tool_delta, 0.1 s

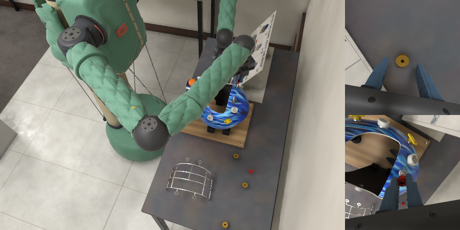R 192 1032 804, 0 100 0, 93 0 36, 14. L 163 1283 1120, 0 100 0, -57 0 82, 48. Base. Camera 2044, -8 85 53, 100 10 0

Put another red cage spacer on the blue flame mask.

R501500504500500500486 L500500500 B500500500
